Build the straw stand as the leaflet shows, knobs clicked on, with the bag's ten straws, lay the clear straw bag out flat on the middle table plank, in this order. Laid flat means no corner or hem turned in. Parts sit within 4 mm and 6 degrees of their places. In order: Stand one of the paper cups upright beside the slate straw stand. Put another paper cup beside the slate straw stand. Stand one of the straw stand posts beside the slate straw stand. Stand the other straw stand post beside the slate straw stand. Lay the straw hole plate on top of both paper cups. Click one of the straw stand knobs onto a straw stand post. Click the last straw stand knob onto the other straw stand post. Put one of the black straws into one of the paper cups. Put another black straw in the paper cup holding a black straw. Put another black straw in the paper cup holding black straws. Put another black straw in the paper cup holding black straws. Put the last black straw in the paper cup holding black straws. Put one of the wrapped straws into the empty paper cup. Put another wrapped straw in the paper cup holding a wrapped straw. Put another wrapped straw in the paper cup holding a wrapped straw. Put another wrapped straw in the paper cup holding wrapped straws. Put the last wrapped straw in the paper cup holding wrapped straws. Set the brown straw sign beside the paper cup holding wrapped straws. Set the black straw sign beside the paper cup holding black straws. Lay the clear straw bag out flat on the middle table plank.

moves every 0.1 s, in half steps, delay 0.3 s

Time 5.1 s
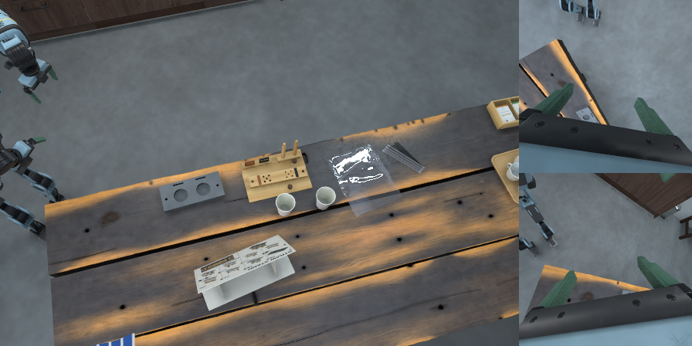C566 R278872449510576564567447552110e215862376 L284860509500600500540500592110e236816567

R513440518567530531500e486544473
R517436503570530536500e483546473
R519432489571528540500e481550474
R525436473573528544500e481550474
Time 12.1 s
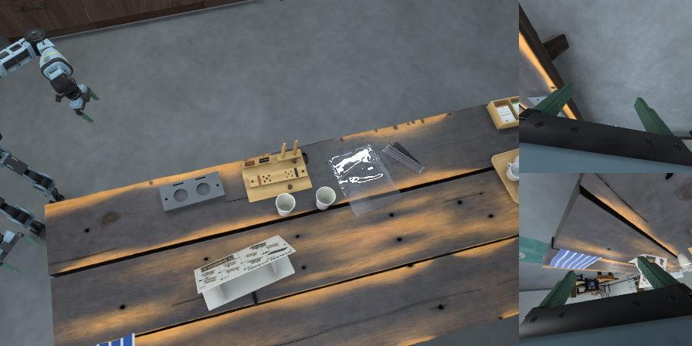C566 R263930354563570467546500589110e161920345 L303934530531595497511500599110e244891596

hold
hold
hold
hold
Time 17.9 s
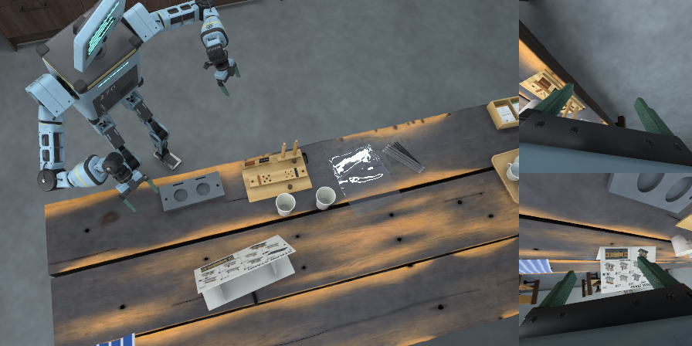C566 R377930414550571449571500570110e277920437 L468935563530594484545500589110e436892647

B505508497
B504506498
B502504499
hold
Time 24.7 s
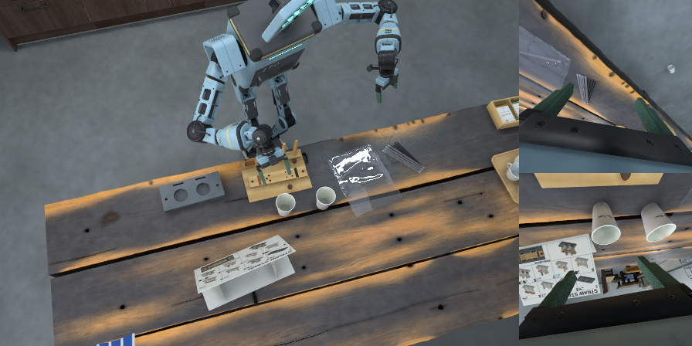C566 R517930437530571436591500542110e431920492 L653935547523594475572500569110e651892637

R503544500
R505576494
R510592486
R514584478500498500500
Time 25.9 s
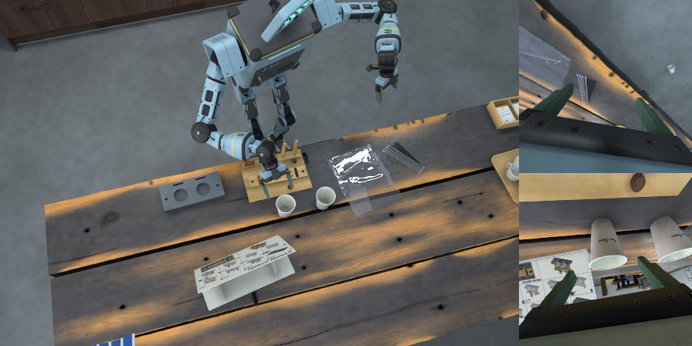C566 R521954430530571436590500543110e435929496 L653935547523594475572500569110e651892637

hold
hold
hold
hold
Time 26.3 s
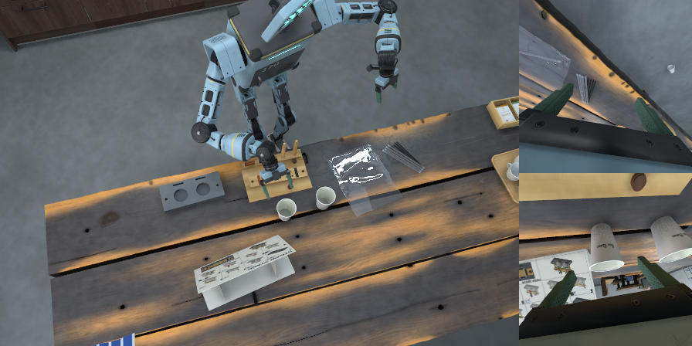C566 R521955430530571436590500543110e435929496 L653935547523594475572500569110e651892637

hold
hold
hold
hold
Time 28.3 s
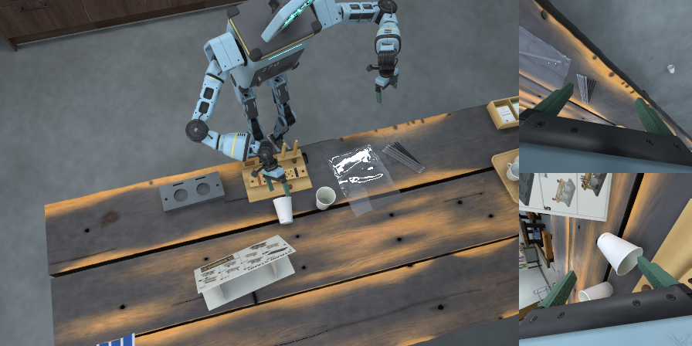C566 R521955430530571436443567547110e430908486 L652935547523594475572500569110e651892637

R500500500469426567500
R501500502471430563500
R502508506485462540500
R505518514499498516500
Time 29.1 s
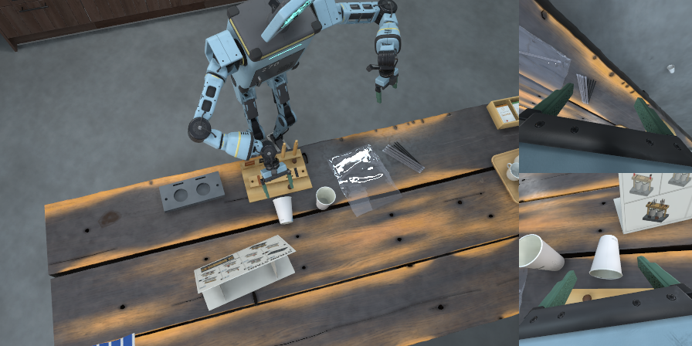C566 R522957432525572436407500463110e433898482 L652935547523594475572500569110e651892637

R504520517506516501500
R503510508503510500500
hold
R501502502
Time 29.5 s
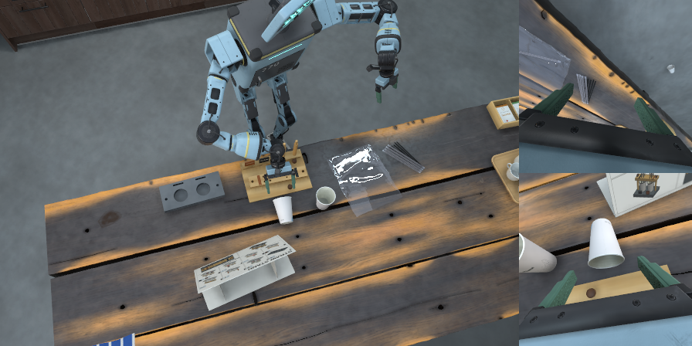C566 R524965438512578438402500482110e442903480 L653935547523594475572500569110e651892637

hold
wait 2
R503514488
R506532474
R508548463
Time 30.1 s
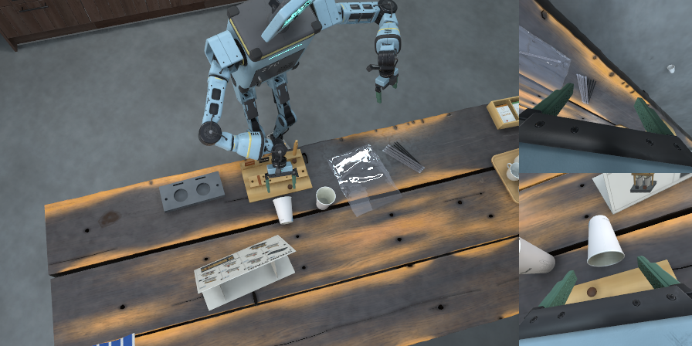C566 R524966438510578439401500485110e444904480 L652935547523594475572500569110e651892637

R506554457501500502497
R507556455e530516501
R507554458500500500497e531516502
R506542467
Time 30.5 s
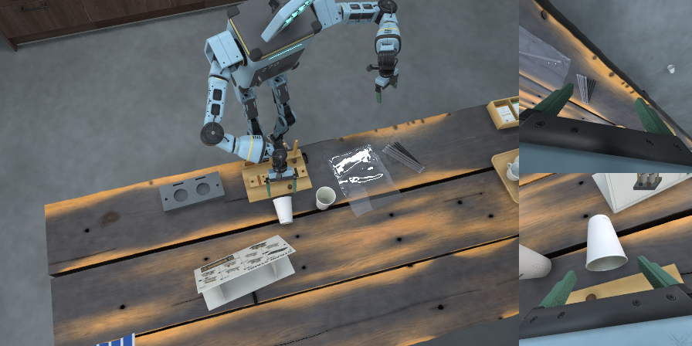C566 R525970435510578439401500485110e447906481 L653935547523594475572500569110e651892637

R504528478499498498497
R502514489
R499504496
hold
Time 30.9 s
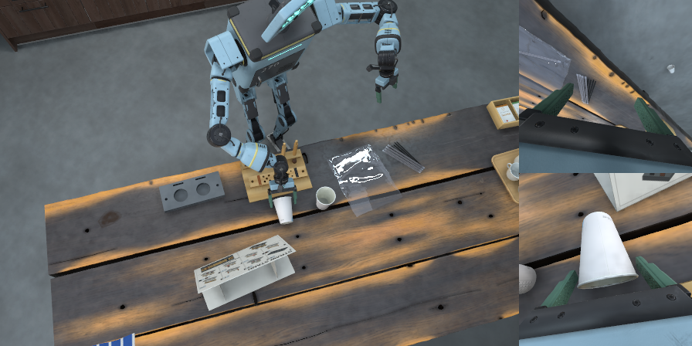C566 R526982425509579439401499485105e454910481 L653935547523594475572500569110e651892637

R498500501500502500497
hold
R500500500500500500497
hold
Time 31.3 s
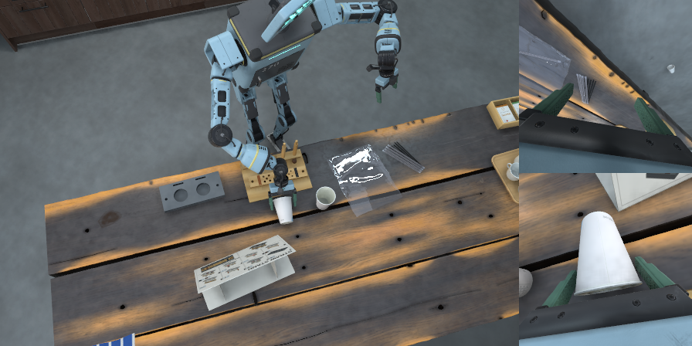C566 R527985423510579439401500484102e454911481 L653935547523594475572500569110e651892637

R500500500500500500497
hold
R500500500500500500497
hold
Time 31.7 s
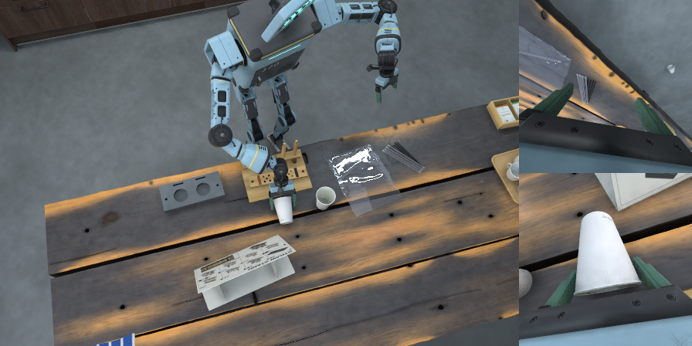C566 R527985423510579439401500484096e454911482 L653935547523594475572500569110e651892637

R500500500500500500497
hold
hold
R500500500500500500497
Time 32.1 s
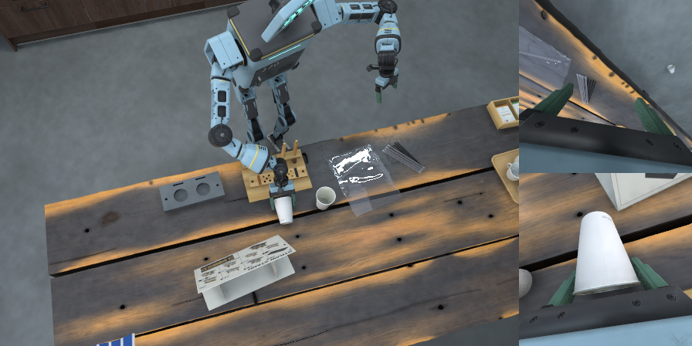C566 R527985423510579439401500484090e454911482 L653935547523594475572500569110e651892637

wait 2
R499482506500500500497
R496462515
R491446519
R486442522502502499500
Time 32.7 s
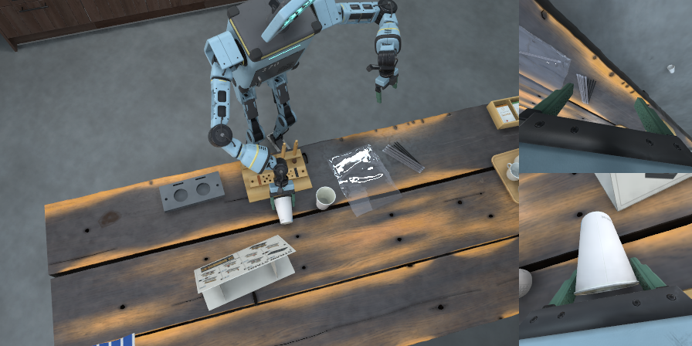C566 R527985423510579439401500484087e454911482 L653935547523594475572500569110e651892637

R484454516501508494497
R487472509499518488500
R485480506500526483500
R482478506500530480500
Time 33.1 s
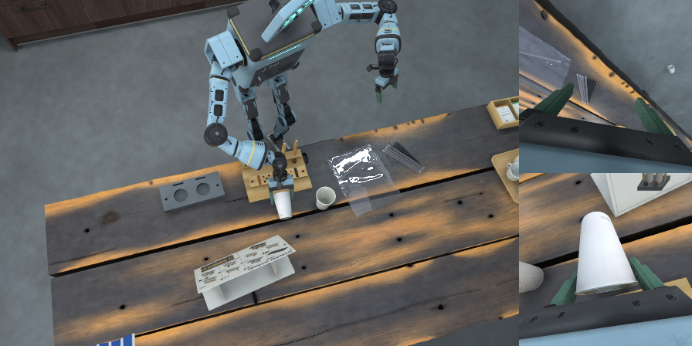C566 R525974427510579439401500485085e449907480 L653935547523594475572501569110e651892637

R479478505500532480497
R476480505500532480500
R476480505499532481500
R475480506499532481500
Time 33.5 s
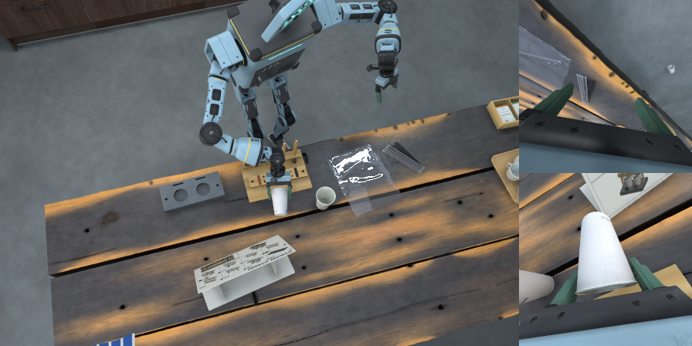C566 R521969429508578438401512502083e444906481 L653935547523594475572500569110e651892637

R476480505500530480500
R474478504500532480497
R475480506499532478500
R475480506498532480500e481494504
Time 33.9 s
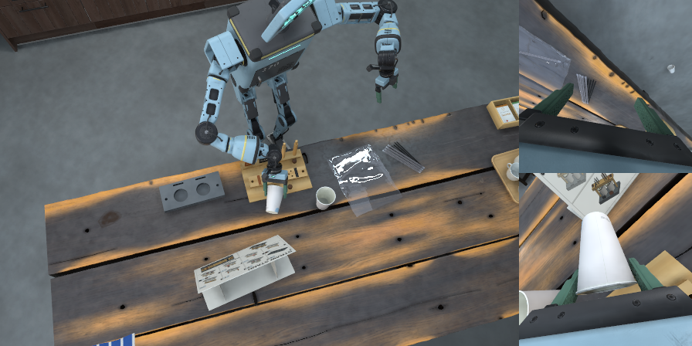C566 R516964430505577436407527525081e439907482 L653935547523594475572500569110e651892637

R474482504499532481500
R475482503500532480500
R474484504500530480500
R474484504500530480497
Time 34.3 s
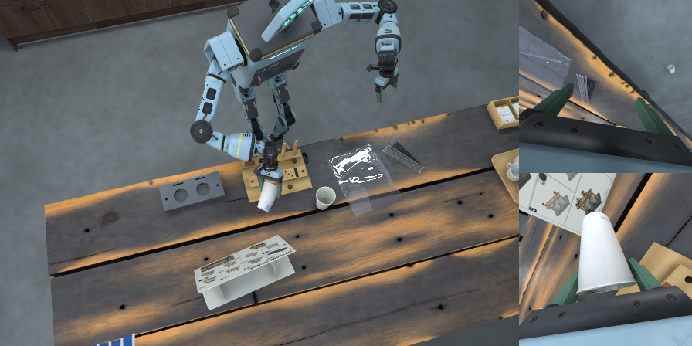C566 R510960431502576435421541545080e435906484 L652935547523594475572500569110e651892637

R471484504499530481500
R468486503499530481500
R462484502498530480500
R454484501495530479500
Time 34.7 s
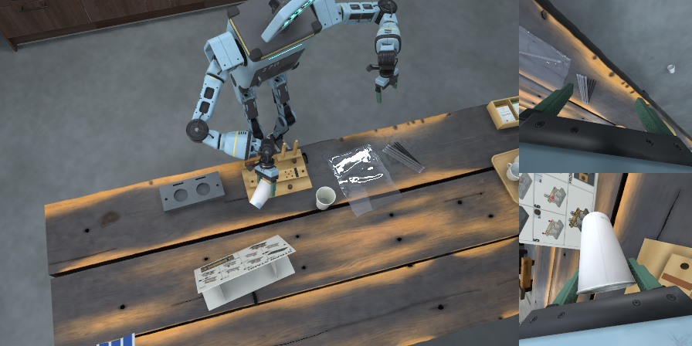C566 R505956432499576435440551562079e430906485 L653935547523594475572500569110e651892637

R450486502495530479500
R447488501495532479500
R447488501495532479500
R446490500495530479500
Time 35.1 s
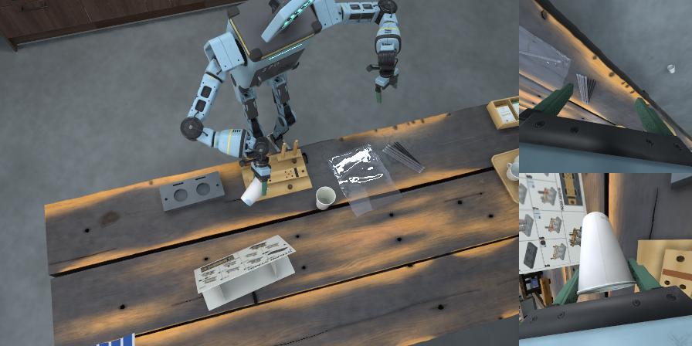C566 R497953432496575434464560571078e424905488 L653935547523594475572501569110e651892637

R446492500495530479500
R446492500495530479500
R446490500495530479500
R444490501495530479500
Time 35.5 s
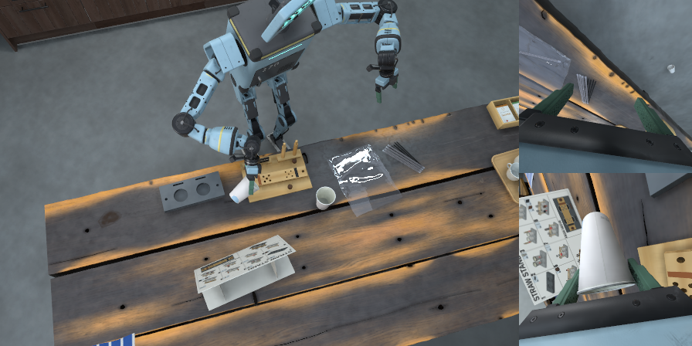C566 R485950433493574433492566574078e415903492 L653935547523594475572501569110e651892637

R446490500495530479500
R446492500496532481500
R444492501496532478500
R445492502496530478500
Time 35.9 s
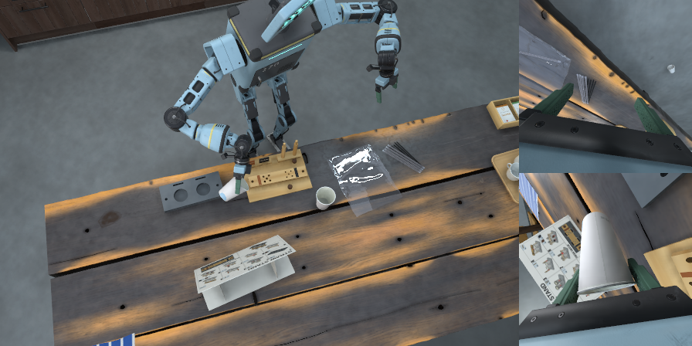C566 R473948433489573432519568570078e407900497 L653935547523594475572501569110e651892637

R444490501495530479500
R446492500495530479500
R444494501495532479500
R445494502495532479500
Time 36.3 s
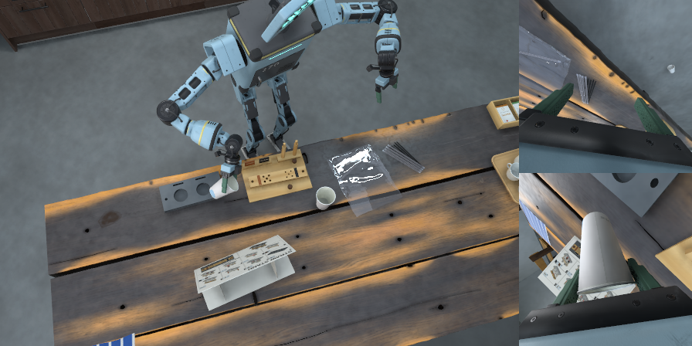C566 R463947433486573433542565563078e400894502 L653935547523594475572501569110e651892637

R445494502493530480500
R445494502492530479500
R445496502492530479500
R445498502490530480500
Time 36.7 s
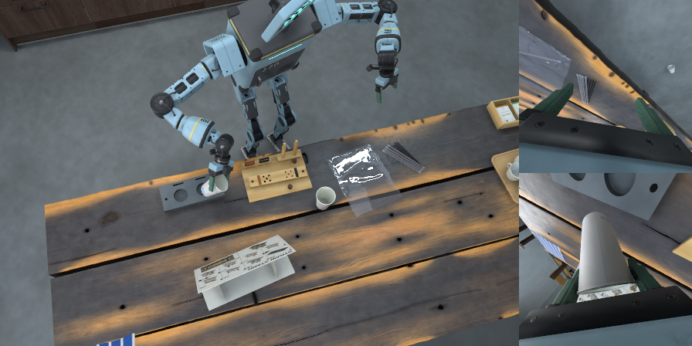C566 R449945433482573434568558546078e394888507 L653935547523594475572501569110e651892637

R445498502490530480500
R444500504490530480500
R445500502490528480500
R444500504490530480500
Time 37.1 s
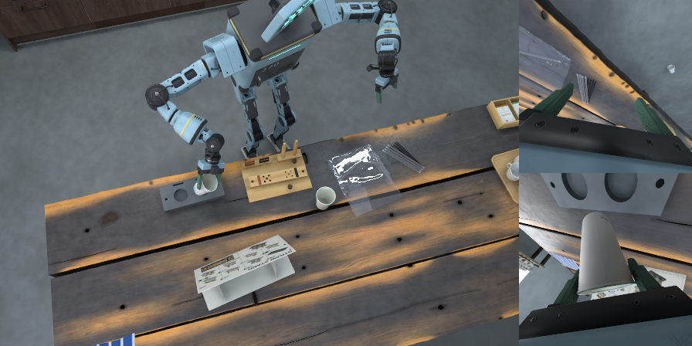C566 R438944433479572434584548525078e390880513 L653935547523594475572501569110e651892637

R445498505490530480500
R444498504489530478500e489478525
R445500502491528477500
R445500502490530480500
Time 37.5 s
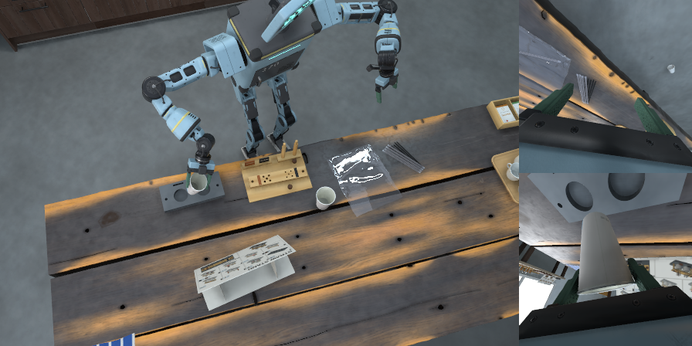C566 R426944434476571434594535502078e387873518 L653935547523594475572500569110e651892637

R446500504490530480500
R448500503490528480500
R456506504492526481500
R466512504493524483500
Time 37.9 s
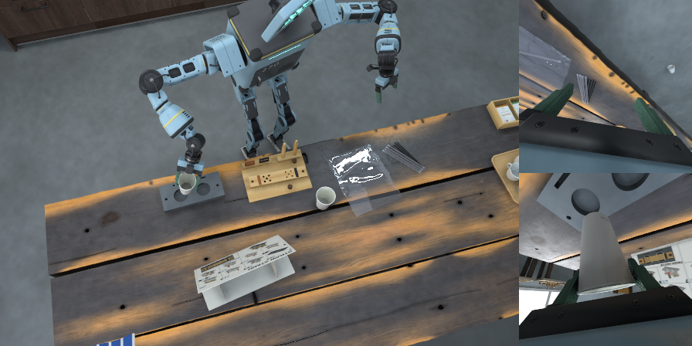C566 R415944434473571434596520482078e385869523 L652935547523594475572501569110e651892637

R474524501495516489500
R478536501
R488552501500502500500
R496554501
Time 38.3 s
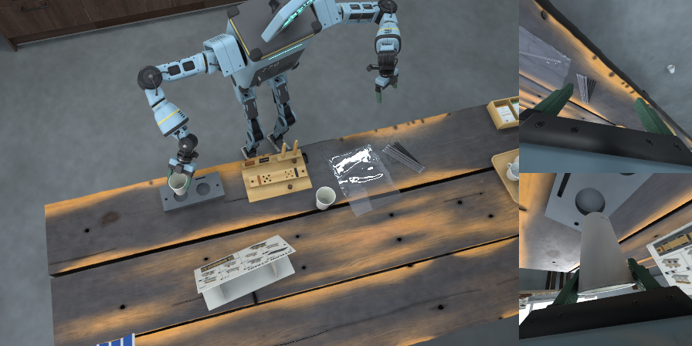C566 R404945435470571436592503460078e384866525 L652935547523594475572500569110e651892637

R498542501
R501524502
R500510500
R500506500
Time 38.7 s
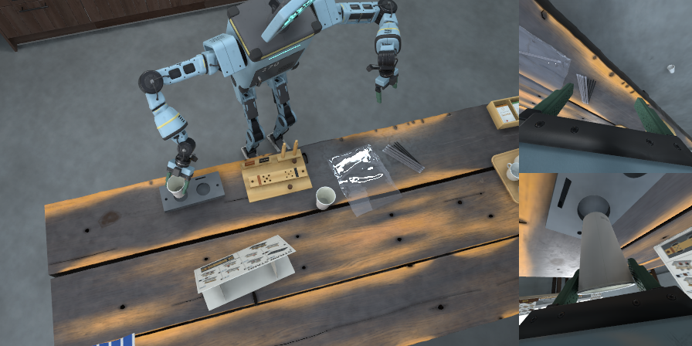C566 R401955435469571436590500457078e385870523 L652935547523594475572500569110e651892637

hold
hold
hold
R499512498
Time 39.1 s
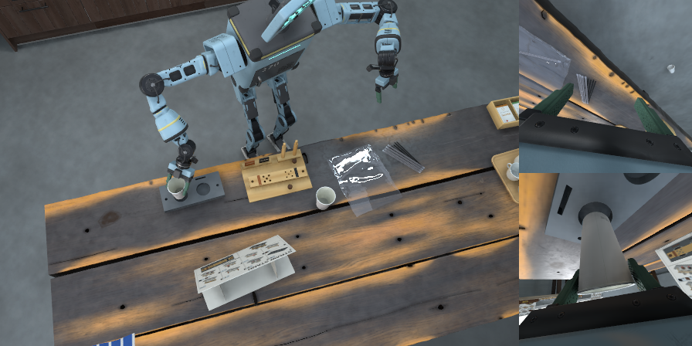C566 R401959435469571436590501457078e385872521 L653935547523594475572500569110e651892637

R498526497
R498534497
R499532498
R500526500
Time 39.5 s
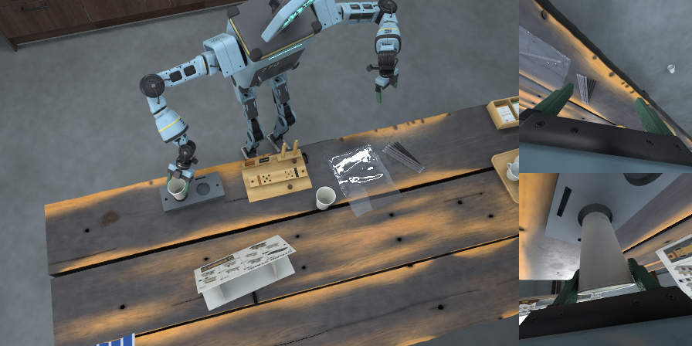C566 R401961435469571436590500457078e385872521 L653935547523594475572500569110e651892637

R500518500
R500510500
R500506500
hold
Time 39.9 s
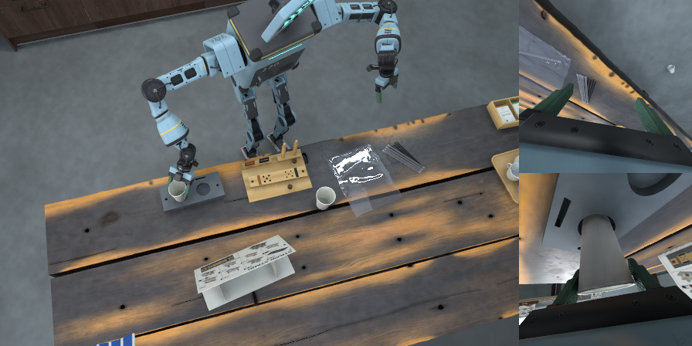C566 R401967435469571436590501457078e386876518 L652935547523594475572500569110e651892637

hold
hold
R500500500499500498520
hold
R500500500500500500500
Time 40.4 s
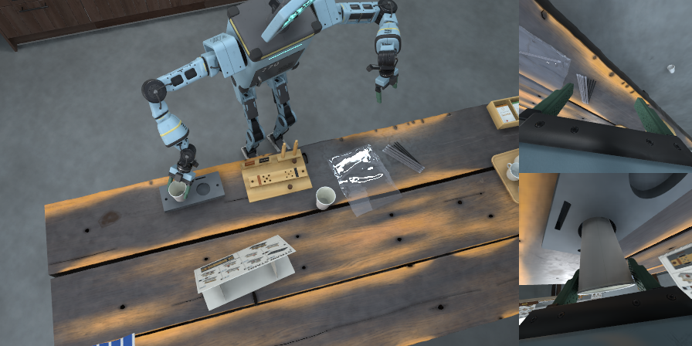C566 R401968435469571436590501457078e387877518 L653935547523594475572500569110e651892637

hold
hold
R500500500
hold
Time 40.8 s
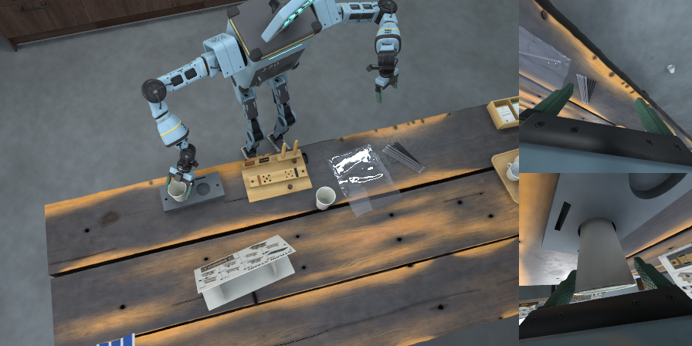C566 R401968435469571436590500457098e387877518 L653935547523594475572500569110e651892637

hold
R507488513500496500500
R513470525500492500500
R522448541500488500500
R529434551500484500512
R529424541500482500500
R530424521502482499500e491448546
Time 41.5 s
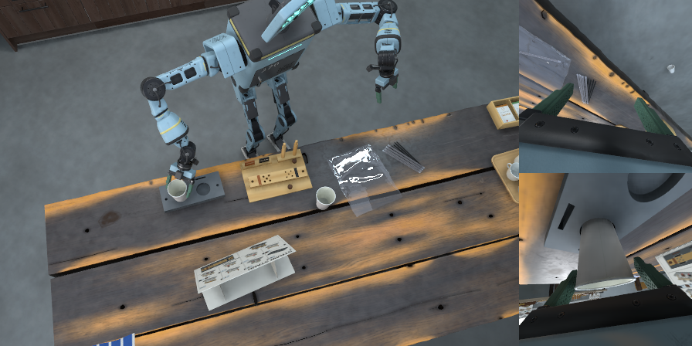C566 R402966436471571435591500459098e386874520 L652935547523594475572500569110e651892637

R550448504502482499500
R576476497500482500500
R597496495500482500500
R607498495500482500500
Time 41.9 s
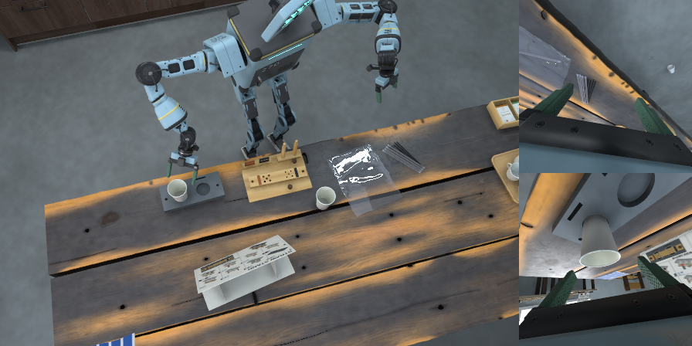C566 R408949446479571432596500471110e383861530 L653935547523594475572500569110e651892637

R613500496500480500500
R611500497500480500500
R611502497500480500500
R610500495500480500500
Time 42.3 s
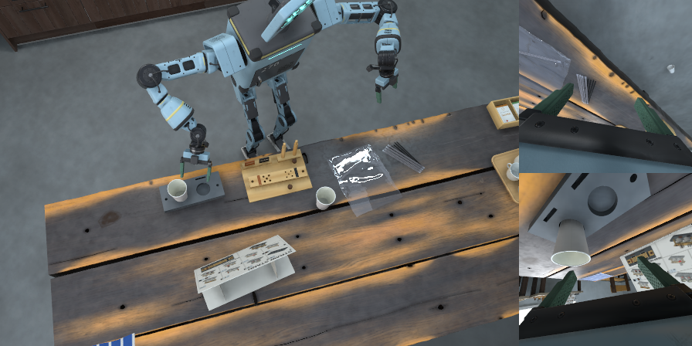C566 R428946445489571430599500484110e384865525 L653935547523594475572500569110e650892637

R611500494500480500500
R613500496499480498500
R611500497500482497500
R611500497500482500500
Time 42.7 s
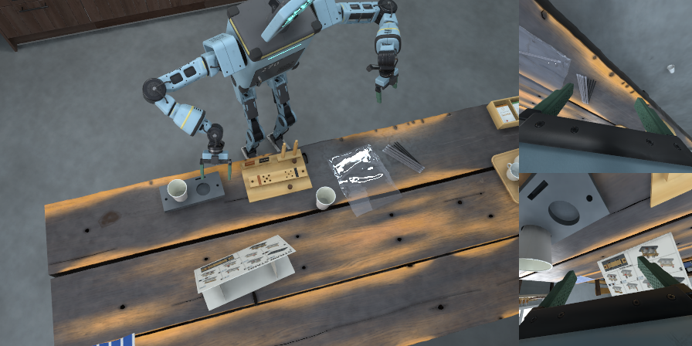C566 R451946444499571429600501499110e388878515 L652935547523594475572500569110e650892637

R611500497500480500500
R611500497500480500500e564554449
R611500497500480500500e568546451
R612500498500480500500
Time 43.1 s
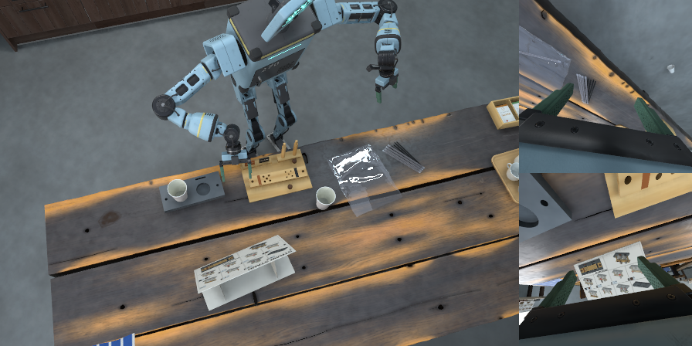C566 R472946444508571430599500511110e398893504 L652935547523594475572500569110e650892637

R611498497500480500500
R609502498500480500500
R609500498499480498500
R610500500499482498500e582522471
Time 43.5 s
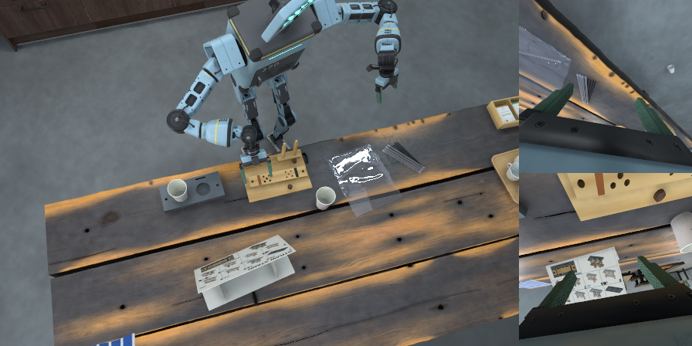C566 R496946443518571432597500526110e413904494 L652935547523594475572500569110e651892637

R612498498500482500500e585514471
R609500498502480499500e584512477
R610502500502480499500e583512482
R609500498499480498500e587506487
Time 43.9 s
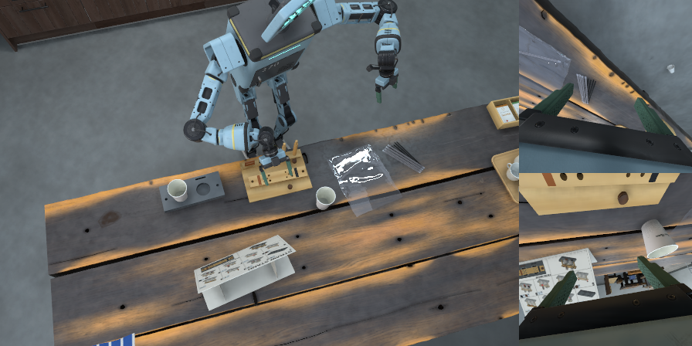C566 R523946443529571435591500541110e431911487 L652935547523594475572500569110e651892637

R606506493499480498500
R598518486500480500500
R574528479500482500500
R547530476499486498500
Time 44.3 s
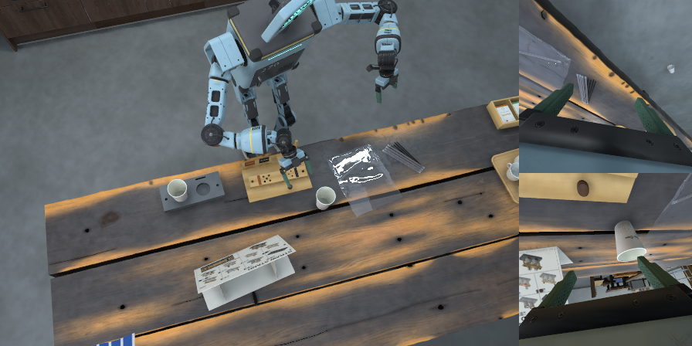C566 R547946442538571440584500554110e449913483 L653935547524594475572500569110e651892637

R524524483
R512516489500496500500
R505508494
R502504496
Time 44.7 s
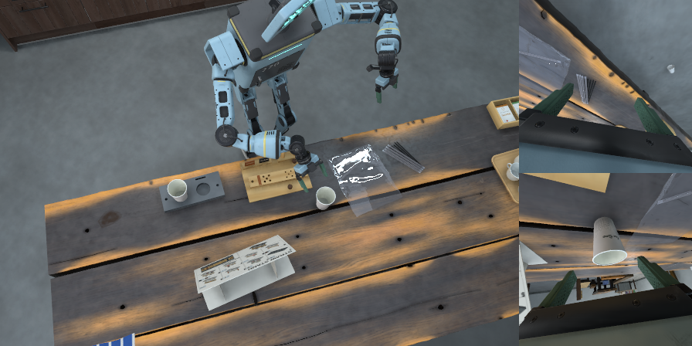C566 R564951439545571446577500564110e463914483 L653935547523594475572500569110e651892637

hold
hold
hold
R510512490
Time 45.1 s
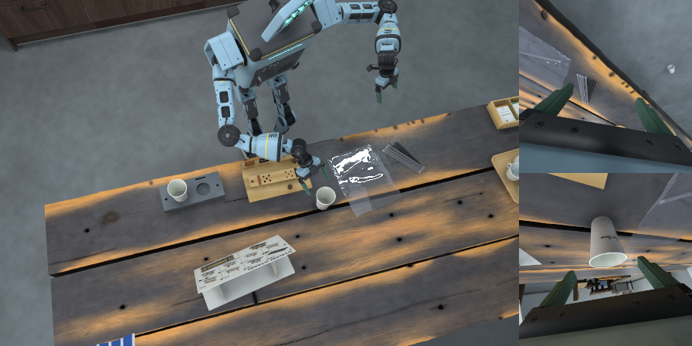C566 R566953437546571446575500566110e465915483 L653935547523594475572500569110e651892637

R525524480
R535538470
R538544463500500500497
R536548462
